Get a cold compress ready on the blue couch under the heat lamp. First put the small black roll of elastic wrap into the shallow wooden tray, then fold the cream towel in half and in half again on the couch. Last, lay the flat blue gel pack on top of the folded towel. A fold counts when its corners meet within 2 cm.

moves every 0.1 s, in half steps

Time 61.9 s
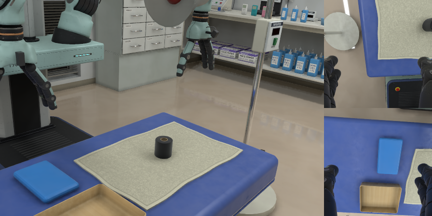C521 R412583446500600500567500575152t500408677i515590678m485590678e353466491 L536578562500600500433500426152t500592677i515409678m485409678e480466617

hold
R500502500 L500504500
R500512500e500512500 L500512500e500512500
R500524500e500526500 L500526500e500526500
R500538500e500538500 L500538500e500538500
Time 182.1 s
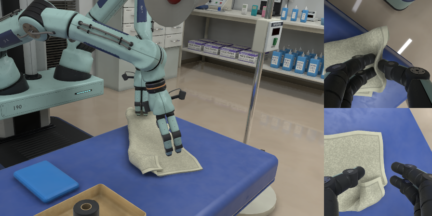C521 R513620482529595492521486403051t500462676i515535678m485536678e409536509 L487631578504600497503503600000t500510675i515487678m485487678e472495638

hold
hold
hold
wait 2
R518510509500522494500t500498500i500503500m500503500 L503500497
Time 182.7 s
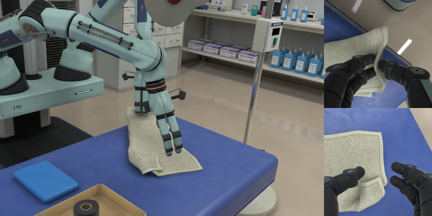C521 R513620482529595492521486403051t500462676i515535678m485536678e409536509 L487631577503600497503503600000t500510675i515487678m485487678e472495638

R536522520501546488500 L504500491
R546528530501556486500m500502500 L505500489
R546528528500558484500 L505500487
R546528528500558484500e537520549 L505500487
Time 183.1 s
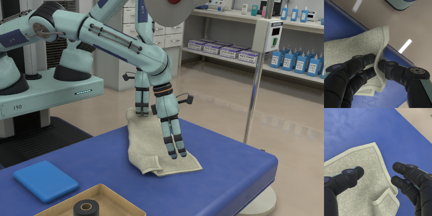C521 R521625486533593482484486402055t500460676i515538678m485538678e415538517 L488631575503600497503503600000t500510675i515487678m485487678e473496636

R546530528500556484500 L507500487
R536540521499542487500 L507500489499500498500
R525548517498526491500 L507500489
R511546507499514496500 L505500489
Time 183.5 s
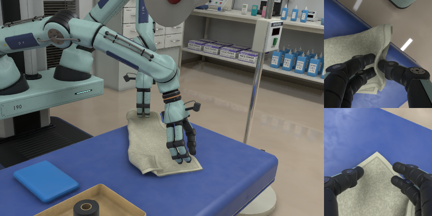C521 R529633490533590472454489412055t500460676i515538678m485538678e422545526 L489631573504600497503503600000t500510675i515487678m485487678e474497635

R504536501 L505500489
R500520500 L504500493
hold
hold
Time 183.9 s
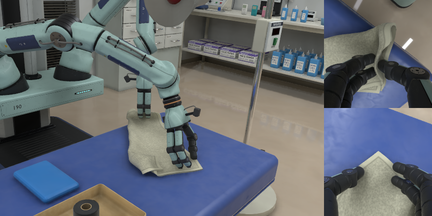C521 R530636491534589471452490413055t500461676i515538678m485539678e423547526 L490631571504600497504503600000t500510675i515487678m485487678e474498634

Rt500498501 L500500500
hold
Rt500502501i500497500m500497500
R498512500t500504501i500496501m500496501
Ri500496500
R498512500497500503500t500505500i500495500m500495500
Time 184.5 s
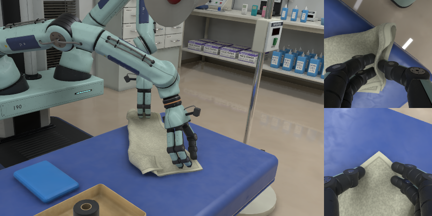C521 R530636491534589471452490413050t500464677i515535678m485537678e423547526 L490631571504600496503503600000t500510675i515487678m485487678e474498634

Rt500505500i500495500m500494500
R498514500497498503500t500505500i500495500
Rt500505500i500495500m500494500
R496512499497500503500t500505500i500495500m500494500
